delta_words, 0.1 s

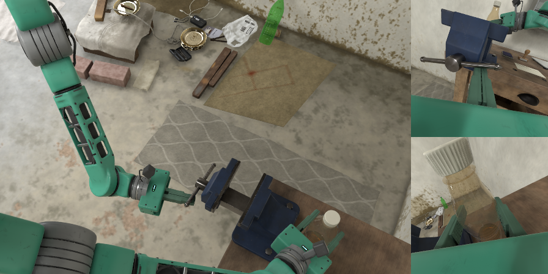R 280 858 262, 69 31 65, 69 0 -73, 58. L -17 944 348, 97 1 -23, -23 0 -97, 0. Base. Camera 986, 0 87 50, 100 0 0

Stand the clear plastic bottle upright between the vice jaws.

R up 15 near 1 close 10 L right 10 up 45 away 13 tipright 1 B500500500
